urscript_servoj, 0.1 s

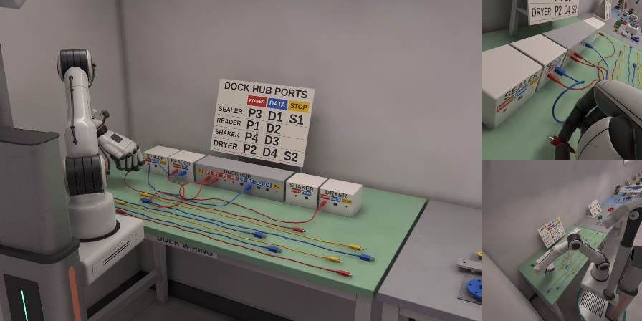R joints -38 32 100 -63 81 128, 582 208 46, 22 0 -97, 4 -100 0, 0, tips 24 54 153, 26 80 156, 9 64 89, -14 60 79, -31 60 72. Torso joints 521. Base. Camera -1096 -972 831, 87 36 -35, 38 -92 -1
servoj([-0.6569, 0.5587, 1.7433, -1.0997, 1.4144, 2.2410])
rq_move(255)
set_thumb([0.024, 0.054, 0.153])
set_index([0.026, 0.080, 0.156])
set_middle([0.009, 0.064, 0.089])
set_ring([-0.014, 0.060, 0.079])
set_little([-0.031, 0.060, 0.072])
set_torso([0.521])
set_base([0.000, 0.000, 0.0000])

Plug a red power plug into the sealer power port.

servoj([-0.6532, 0.5659, 1.7308, -1.0952, 1.4211, 2.2326])
set_thumb([0.028, 0.076, 0.141])
set_index([0.030, 0.059, 0.143])
set_ring([-0.014, 0.061, 0.079])
set_base([0.000, 0.000, -0.0003])
